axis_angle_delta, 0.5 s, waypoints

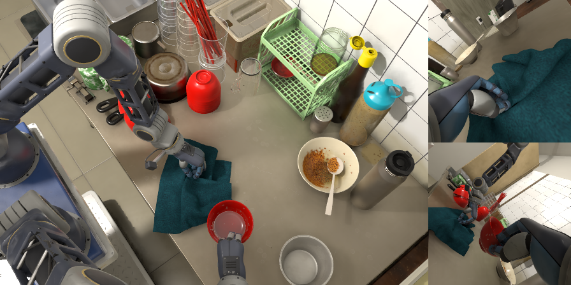R 519 -372 174, 36 38 -85, 47 72 52, 0, tips 12 30 104, 17 40 104, 3 39 103, -11 41 102. L 584 -133 15, -14 -15 -98, -73 68 0, 0, tips 14 -33 104, 18 -48 106, 4 -45 104, -10 -39 101. Camera 375 -510 1090, 27 35 -90, 81 -59 1

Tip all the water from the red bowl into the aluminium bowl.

right position: 2.0 -0.8 -0.7; rotation: 0.03 0.14 -0.99 20.7; thumb: -0.1 2.3 -1.1; index: -0.1 -1.8 -1.1; middle: 0.1 -0.5 -0.2; ring: 0.1 -0.4 -0.2
left position: 0.6 0.7 -0.3; rotation: 0.02 0.02 -1.00 8.2; gripper: 0.3; thumb: -0.2 0.2 0.1; index: 0.0 0.0 -0.1; middle: 0.0 -0.2 0.1; ring: 0.0 -0.2 0.1
